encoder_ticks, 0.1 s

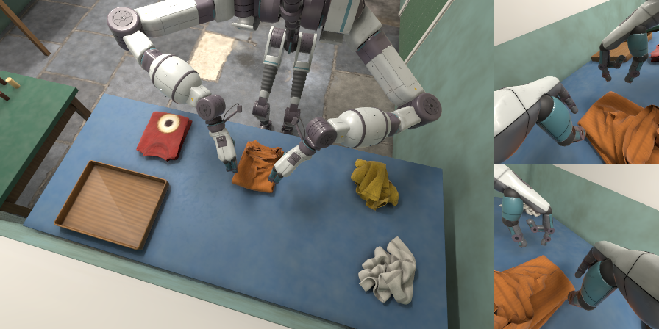R joints 128 53 -106 121 51 -44 65, 714 -83 111, 7 19 -98, 91 38 14, 20, tips 21 30 153, 22 86 155, 9 54 93. L joints 91 53 -61 120 53 -60 43, 715 96 110, 8 -21 -97, -90 41 -16, 20, tips 21 -29 153, 22 -86 154, 9 -54 93. Torso joints 353. Base. Camera 1092 95 1053, -38 -12 -92, -26 96 -2
3509,2653,844,3421,2628,1543,2793,20,21,30,153,22,86,155,9,54,93,3081,2647,1356,3415,2651,1370,2535,20,21,-29,153,22,-86,154,9,-54,93,353,0,0,2048

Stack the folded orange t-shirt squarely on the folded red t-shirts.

3533,2634,834,3388,2699,1534,2810,20,21,30,153,22,86,155,9,54,93,3104,2620,1359,3384,2683,1314,2573,19,21,-30,153,22,-85,154,9,-55,92,346,0,0,2048
